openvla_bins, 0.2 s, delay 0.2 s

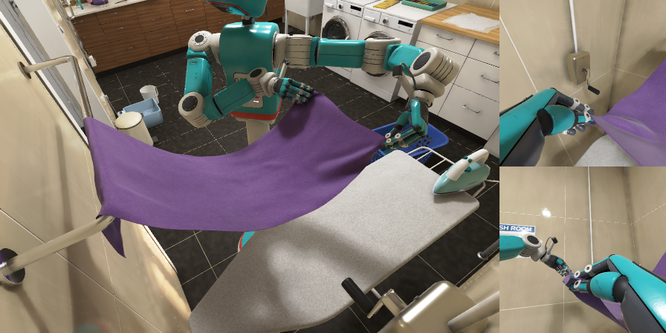R 144 -179 646, 91 38 -16, -22 14 -96, 0, tips 10 27 83, 17 34 83, 3 31 84, -8 28 81, -17 30 72. L 258 -46 506, -67 60 44, -18 -70 69, 0, tips 10 -29 83, 14 -36 84, 2 -29 83, -8 -29 81, -18 -30 72. Camera 1771, -9 -69 -72

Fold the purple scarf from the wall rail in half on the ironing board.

131 129 131 128 125 128 0 128 128 128 128 128 128 128 128 128 128 128 128 128 128 128 130 129 131 128 129 127 1 128 128 128 128 128 128 128 128 128 128 128 128 128 128 128
